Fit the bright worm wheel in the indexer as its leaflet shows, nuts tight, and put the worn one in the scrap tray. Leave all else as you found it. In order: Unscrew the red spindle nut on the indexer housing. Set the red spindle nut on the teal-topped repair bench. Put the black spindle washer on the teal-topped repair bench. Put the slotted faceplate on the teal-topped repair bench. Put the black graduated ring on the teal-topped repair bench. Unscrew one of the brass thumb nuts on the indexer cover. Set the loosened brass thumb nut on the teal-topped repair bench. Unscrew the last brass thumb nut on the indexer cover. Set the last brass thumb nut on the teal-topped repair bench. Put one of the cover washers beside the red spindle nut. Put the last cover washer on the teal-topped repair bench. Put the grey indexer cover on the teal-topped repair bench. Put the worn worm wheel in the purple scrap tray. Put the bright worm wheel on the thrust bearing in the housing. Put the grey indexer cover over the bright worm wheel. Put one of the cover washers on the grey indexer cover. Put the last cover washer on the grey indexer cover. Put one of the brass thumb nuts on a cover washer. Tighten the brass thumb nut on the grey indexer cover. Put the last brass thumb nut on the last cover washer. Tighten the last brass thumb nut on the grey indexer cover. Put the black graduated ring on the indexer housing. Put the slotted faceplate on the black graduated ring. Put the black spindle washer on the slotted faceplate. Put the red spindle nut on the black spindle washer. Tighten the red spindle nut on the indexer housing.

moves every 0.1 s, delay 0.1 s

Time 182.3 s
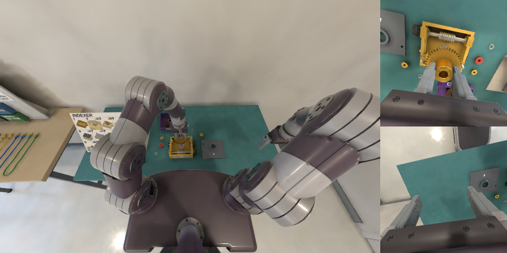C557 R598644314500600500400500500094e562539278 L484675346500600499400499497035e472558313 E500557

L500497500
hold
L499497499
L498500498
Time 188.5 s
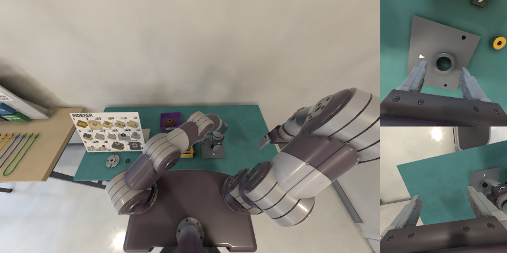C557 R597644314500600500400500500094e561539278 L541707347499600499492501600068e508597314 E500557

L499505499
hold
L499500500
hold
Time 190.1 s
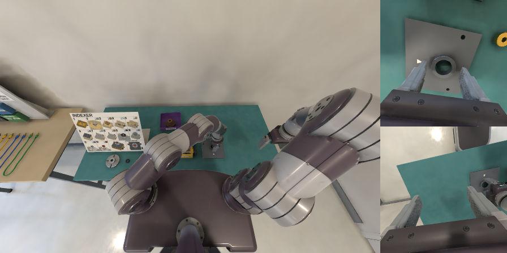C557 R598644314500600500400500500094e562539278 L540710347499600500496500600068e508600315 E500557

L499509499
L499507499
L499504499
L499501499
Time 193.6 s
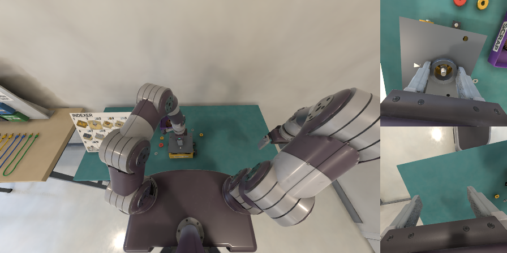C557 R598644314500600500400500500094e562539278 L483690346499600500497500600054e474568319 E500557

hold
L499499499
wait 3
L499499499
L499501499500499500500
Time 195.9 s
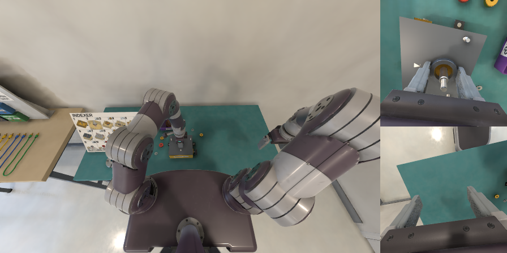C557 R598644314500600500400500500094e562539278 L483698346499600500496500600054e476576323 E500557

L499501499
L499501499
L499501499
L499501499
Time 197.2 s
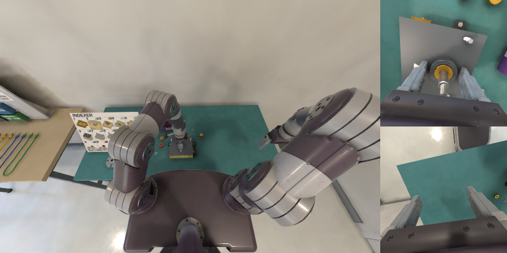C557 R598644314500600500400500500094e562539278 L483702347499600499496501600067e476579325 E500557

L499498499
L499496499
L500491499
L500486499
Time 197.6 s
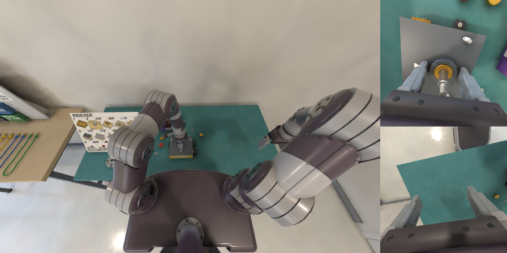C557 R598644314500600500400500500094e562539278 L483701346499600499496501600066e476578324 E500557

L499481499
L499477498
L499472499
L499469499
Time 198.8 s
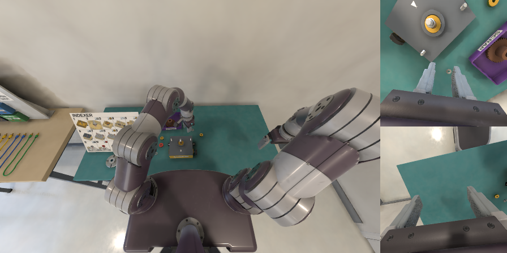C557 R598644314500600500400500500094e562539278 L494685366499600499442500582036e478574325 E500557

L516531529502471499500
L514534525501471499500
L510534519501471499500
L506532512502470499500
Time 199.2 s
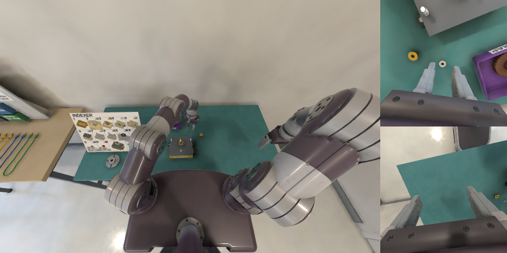C557 R598644314500600500400500500094e562539278 L502700381499600498410500544036e482594333 E500557

L503526507502470499500
L501520502501470500500
L500513500501477500500
L499509499
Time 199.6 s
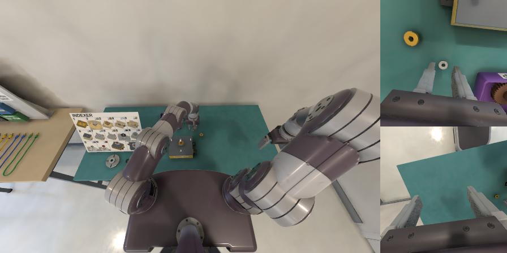C557 R598644314500600500400500500094e562539278 L503711383499600498400499502036e484608334 E500557

L499505499501498499500
L499502500
hold
L499499499500500500500
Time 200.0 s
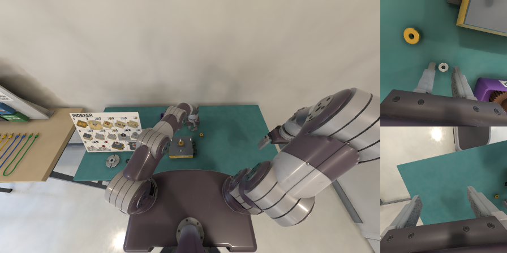C557 R598644314500600500400500500094e562539278 L503713383500600499400500497036e483610334 E500557

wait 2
L499504499
L500509499
L500509499
L499506499
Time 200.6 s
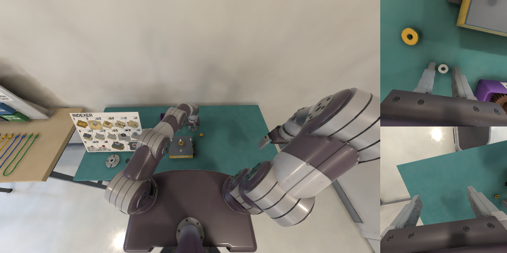C557 R598644314500600500400500500094e562539278 L503715383500600499400500497036e483613334 E500557

hold
hold
L499499499500500500480
hold
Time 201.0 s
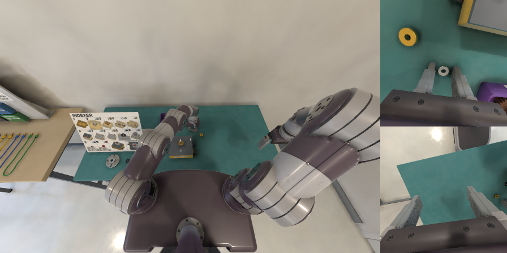C557 R598644314500600500400500500094e562539278 L503717383500600499400500497036e483615334 E500557

hold
hold
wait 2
L499494498
L499488498
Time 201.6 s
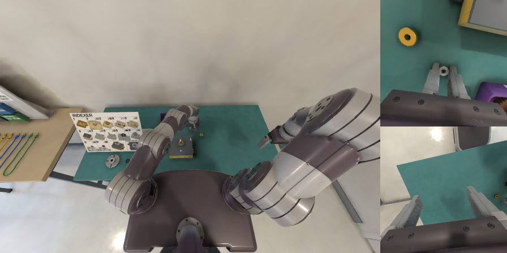C557 R598644314500600500400500500094e562539278 L503717383500600499400500497021e484615334 E500557

L499482498
L499477494
L498471487
L497467480
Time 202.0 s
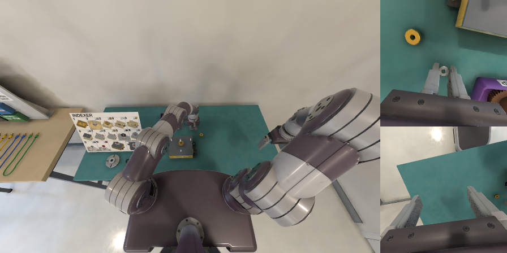C557 R598644314500600500400500500094e562539278 L503710382500600500400500497021e484607334 E500557

L495465471
L494467464
L494472459
L494478458
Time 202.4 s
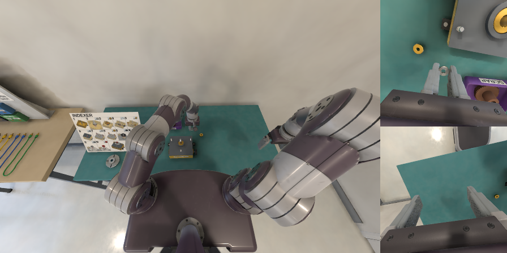C557 R598644314500600500400500500094e562539278 L502696371500600500400500497021e483586329 E500557

L494487462
L495496469
L497504480499500500500
L498508489
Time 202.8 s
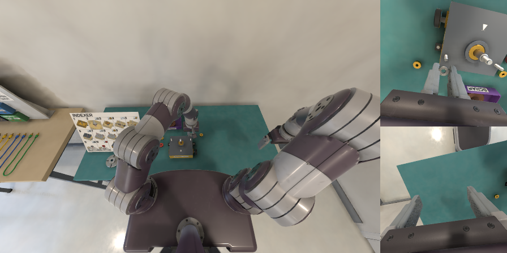C557 R598644314500600500400500500094e562539278 L500690356500600500400500497021e483575322 E500557

L499508495
L499506498
L499503499
hold
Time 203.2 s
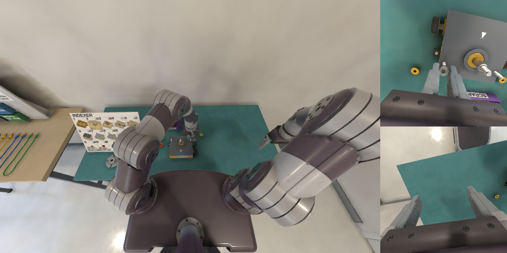C557 R598644314500600500400500500094e562539278 L500694353500600499400500497021e484576321 E500557

hold
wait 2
L499500498
hold
L499501498
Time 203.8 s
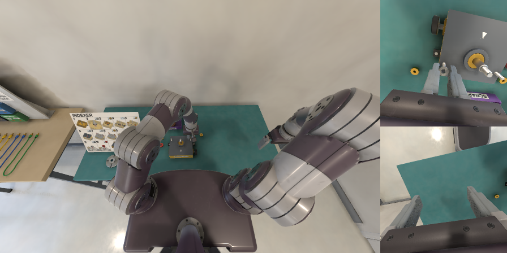C557 R598644314500600500400500500094e562539278 L500694353500600499400500497021e484577322 E500557

L499502499
L499502499
L499502499
L499503499
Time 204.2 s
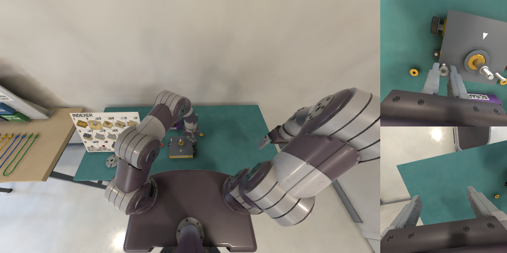C557 R598644314500600500400500500094e562539278 L500695353500600499400500497021e484577322 E500557

L499504499
L499505498
L499505498
L499505499
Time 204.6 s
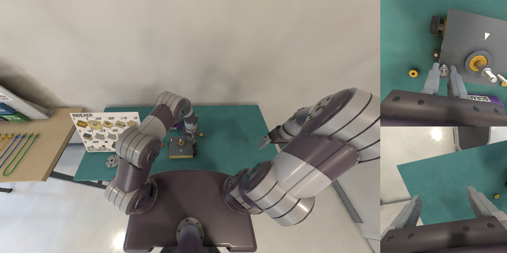C557 R598644314500600500400500500094e562539278 L500697353500600499400500497021e485579322 E500557

L499504499
L499504499
L499505499
L499505499
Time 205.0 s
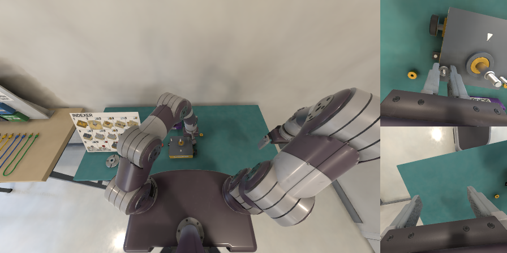C557 R598644314500600500400500500094e562539278 L500699353500600499400500497021e485581323 E500557

L499504499
L499502499
hold
hold
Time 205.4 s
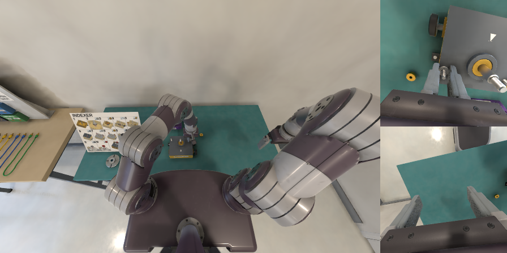C557 R598644314500600500400500500094e562539278 L500701353500600499400500497021e485583324 E500557

hold
L499501499
L499502499
L499499499
hold
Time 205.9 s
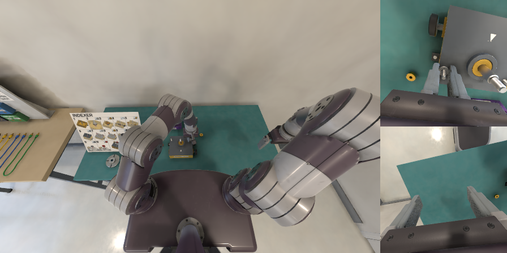C557 R598644314500600500400500500094e562539278 L500701353500600499400500497021e485583324 E500557

hold
hold
hold
hold
L499499499500500500515
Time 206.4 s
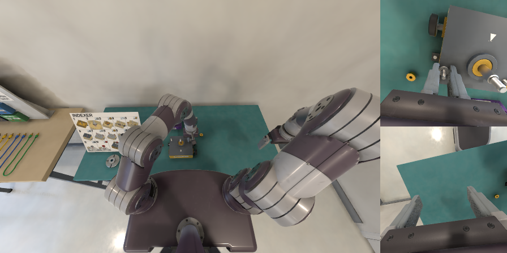C557 R598644314500600500400500500094e562539278 L500701353500600499400500497021e485583324 E500557

L499499499500500500513
hold
hold
hold
L499497499
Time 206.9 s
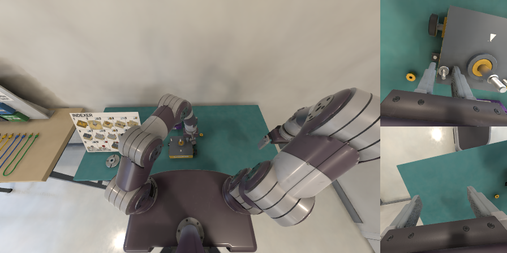C557 R598644314500600500400500500094e562539278 L500701353500600499400500497034e485583324 E500557

L499495499
L499491499
L499488499
L499484499
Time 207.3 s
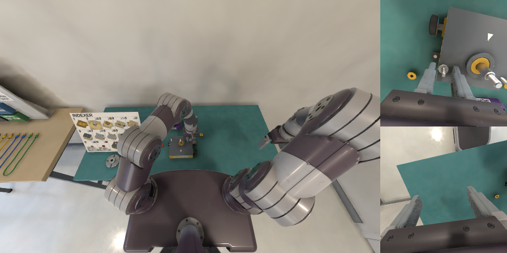C557 R598644314500600500400500500094e562539278 L500699353500600499400500497034e485581323 E500557

L499480499
L497474498500498500500
L492469497500496500505
L480466493500495500500
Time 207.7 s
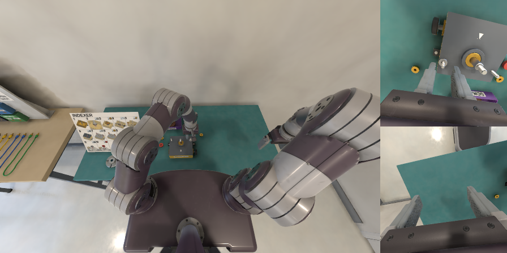C557 R598644314500600500400500500094e562539278 L499689353500600500400500495034e483574320 E500557

L467468489500494500500
L456480486499494500497
L449493484499495500500
L447504483500495501500
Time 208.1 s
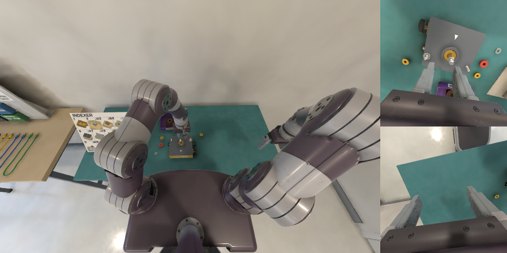C557 R598644314500600500400500500094e562539278 L484679348501600500401501487036e474562315 E500557

L447512483500495501500
L449518483499495501500
L450523484499494501500
L452527484500494501500
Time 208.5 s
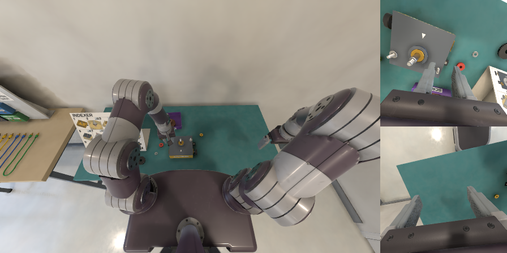C557 R598644314500600500400500500094e562539278 L463684341501600499402501479036e462561316 E500557

L455531485500495501500
L459534486500495501500
L464535487500495501500
Re500499500 L473533490501495501500e478531503
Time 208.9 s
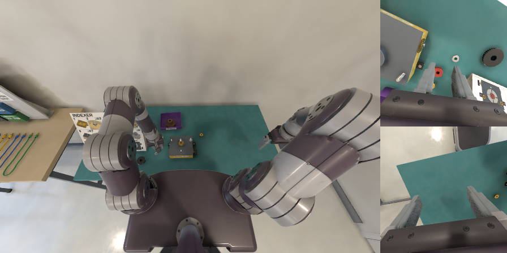C557 R598644314500600500400500500094e562539278 L445698335501600499404501472036e449571321 E500557

Re500498500 L482530493501495501500e486530497
L490523495501494501500
L495516497500495500500
L498511499500497500500
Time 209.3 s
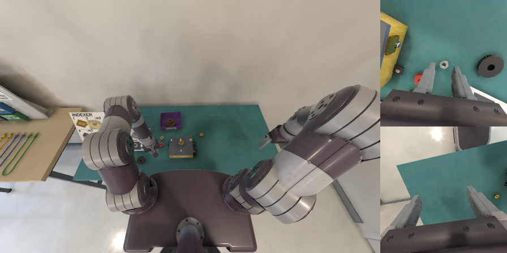C557 R598643314500600500400500500094e562538278 L439709333500600499407500464036e442582322 E500557

L499508499
hold
hold
hold
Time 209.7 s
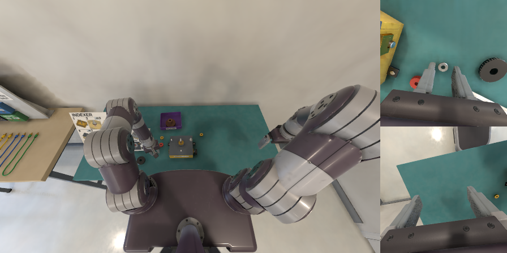C557 R598643314500600500400500500094e563538278 L439712332500600499407500462036e441585323 E500557

hold
hold
L501500499
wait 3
L500504499
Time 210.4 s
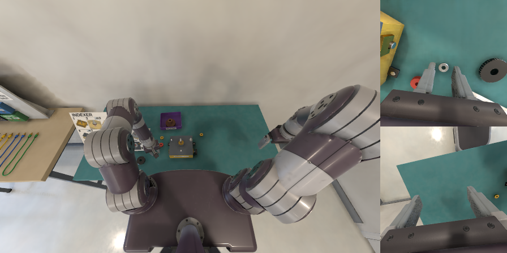C557 R598643314500600500400500500094e562538278 L439712332500600499407500463036e441585323 E500557

L500509499
L500509499
L500505499
L499502500
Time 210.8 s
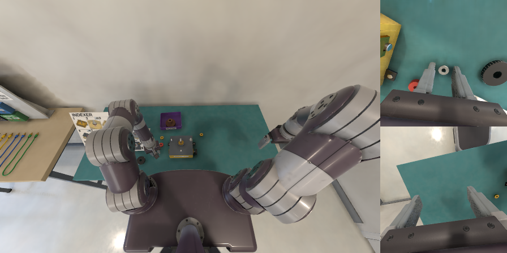C557 R598643314500600500400500500094e562538278 L439715332500600499407500463036e441588324 E500557

hold
hold
L500499499501500500480
hold
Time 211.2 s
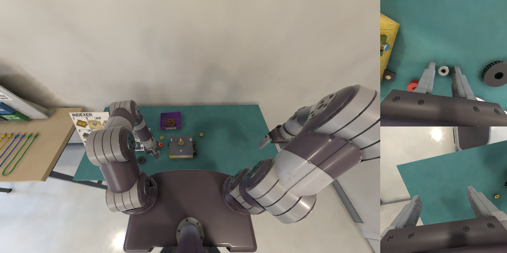C557 R598643314500600500400500500094e562538278 L439715333500600499407500462036e441589324 E500557

hold
hold
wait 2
L500494499
L500488499
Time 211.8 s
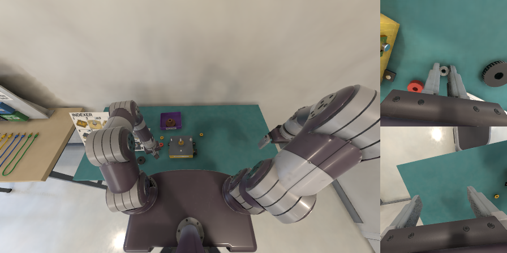C557 R598643314500600500400500500094e562538278 L439715333500600500407500462020e441589323 E500557

L501482499
L504477501
L510470506e511475491
L517466511499500500500
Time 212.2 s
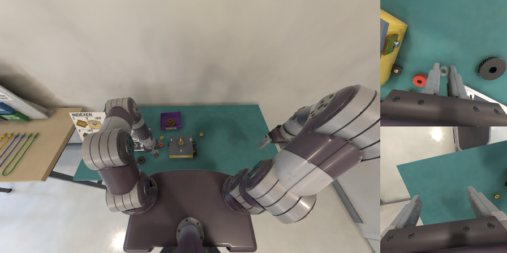C557 R598643314500600500400500500094e563538278 L440708333500600500407500463020e442582321 E500557

L526466517
L533469521
L537476524
L537483525
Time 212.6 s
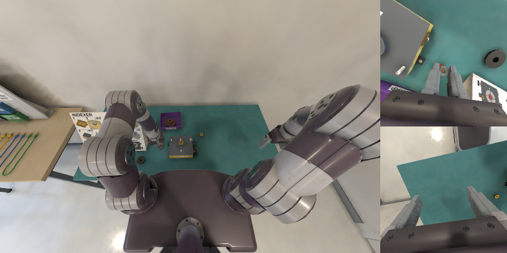C557 R598643314500600500400500500094e562538278 L450694340499600499407499463020e451571318 E500557

L533490522
L528496518
L519502511
L511506506
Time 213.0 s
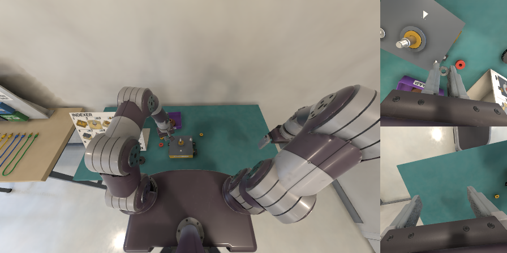C557 R598643314500600500400500500094e562538278 L463690350499600499407499463020e460570319 E500557

L505507503
L501506500
hold
L499500499
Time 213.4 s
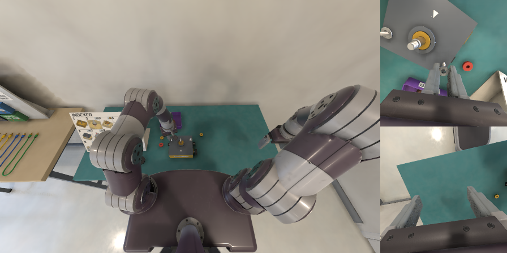C557 R598643314500600500400500500094e562538278 L466693352500600499407500463020e462573321 E500557

hold
hold
L499500499
L499501498
L499502498
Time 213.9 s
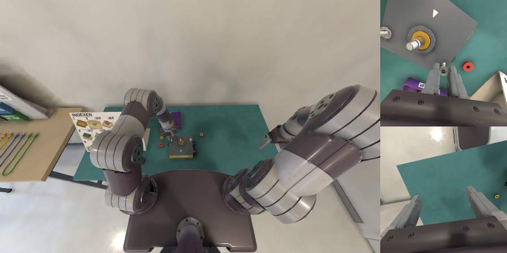C557 R598643314500600500400500500094e562538278 L466693352500600499407500463020e462573321 E500557

L499502499
L499502499
L500502499
L500503499
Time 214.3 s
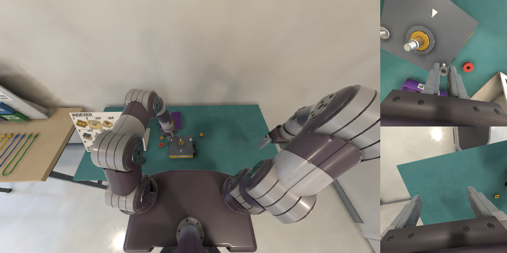C557 R598643314500600500400500500094e562538278 L466694352500600499407500463020e462574322 E500557

L499504499
L499505499
L500505499
L500504499
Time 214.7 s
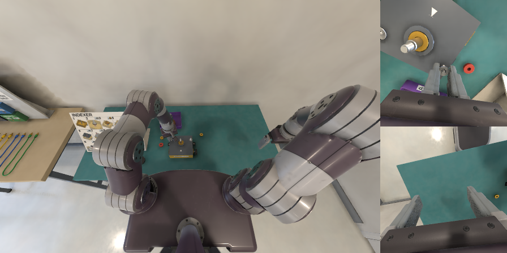C557 R598643314500600500400500500094e562538278 L466696352500600499407500463020e462576323 E500557

L499504499
L499505499
L499505499
L500505499
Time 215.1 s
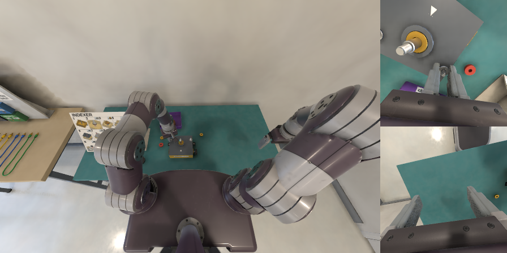C557 R598643314500600500400500500094e562538278 L466699352500600499407500463020e463578323 E500557

L500504499
L499503499
hold
hold
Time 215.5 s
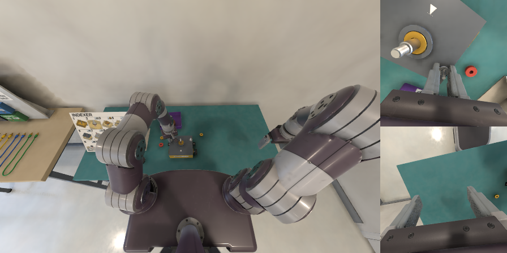C557 R598643314500600500400500500094e562538278 L466701352500600499407500463020e463580324 E500557

hold
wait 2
L500499499500500500514
hold
hold
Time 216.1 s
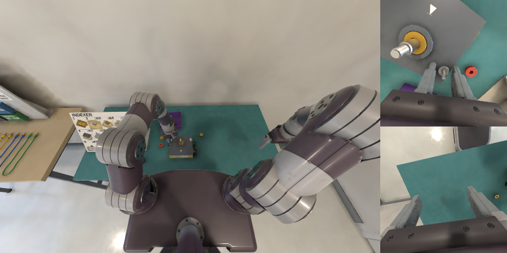C557 R598643314500600500400500500094e562538278 L466701352500600499407500463034e463580324 E500557

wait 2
L499497498
L499495498
L499492499
L500488500
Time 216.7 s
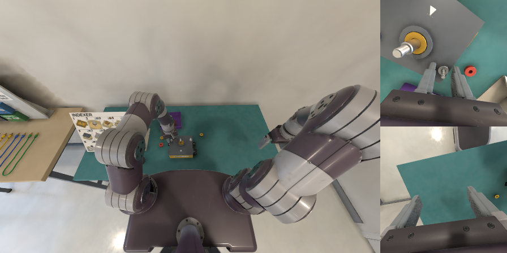C557 R598643314500600500400500500094e562538278 L466700351500600499407500463034e463579324 E500557

L500484499
L500481499
L502475501500503500500
L508470502500505500506
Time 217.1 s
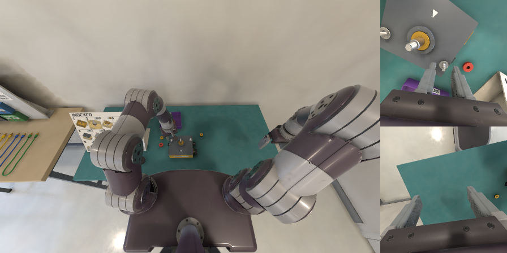C557 R598643314500600500400500500094e562538278 L466692352500600499407500463034e462574321 E500557

L521470506500506500500
L535475510500506500500
L545486515500506500500
L550497516499506499500
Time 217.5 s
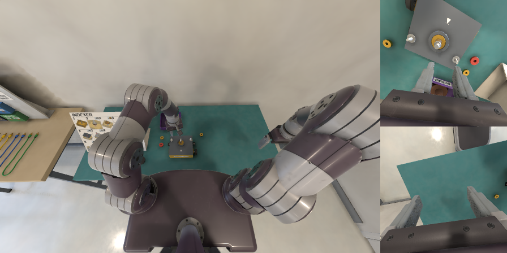C557 R598643314500600500400500500094e562538278 L478681356500600500404500471040e467566318 E500557

L551507517499506499500
L550514517500506499500
L549521515501506499500
L546525514501505499500
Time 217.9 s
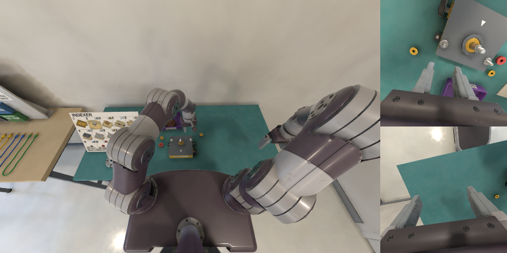C557 R598643314500600500400500500094e562538278 L499685364499600499402499480040e479574321 E500557

L542529513501505499500
L537532512501506499500
L527532508501506499500
L518530505501506499500
